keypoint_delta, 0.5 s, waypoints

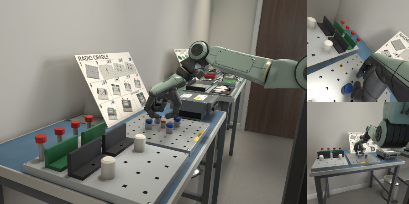R 43 272 835, 2 100 -1, -100 2 5, 7, tips 22 37 129, 24 74 131, 8 53 89, -13 48 80. Base. Camera 1157, 1 24 97, 100 -5 0

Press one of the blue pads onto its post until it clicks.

R459503518488500500502499503t500505500i501490500m500500500r500500500 B500500500
